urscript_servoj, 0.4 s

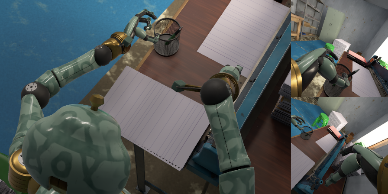R joints 152 19 56 78 -60 -73 47, 444 -94 340, 0 0 -100, 100 0 0, 81, tips 13 -10 103, 18 89 104, 3 90 105. L joints 64 41 111 68 18 16 -48, 632 186 133, 61 -72 -32, -76 -64 -1, 32, tips 13 -9 92, 13 -70 93, 6 -37 62. Torso joints 658. Camera -35 -206 1309, 35 23 -91, 54 -84 -1
servoj([2.6554, 0.3361, 0.9765, 1.3591, -1.0538, -1.2667, 0.8171]) # right
rq_move(0) # right
set_thumb([0.013, -0.010, 0.103]) # right
set_index([0.018, 0.089, 0.104]) # right
set_middle([0.003, 0.090, 0.105]) # right
servoj([1.1201, 0.7145, 1.9334, 1.1878, 0.3227, 0.2805, -0.8292]) # left
rq_move(155) # left
set_thumb([0.013, -0.009, 0.092]) # left
set_index([0.013, -0.070, 0.093]) # left
set_middle([0.006, -0.037, 0.062]) # left
set_torso([0.658])

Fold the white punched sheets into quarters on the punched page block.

servoj([2.6531, 0.3390, 0.9735, 1.3660, -1.0574, -1.2605, 0.8202]) # right
servoj([1.5376, 1.0116, 1.3421, 1.4825, 0.8207, 0.1779, -1.1908]) # left
rq_move(152) # left
set_thumb([0.013, -0.008, 0.092]) # left
set_index([0.013, -0.071, 0.093]) # left
set_torso([0.660])
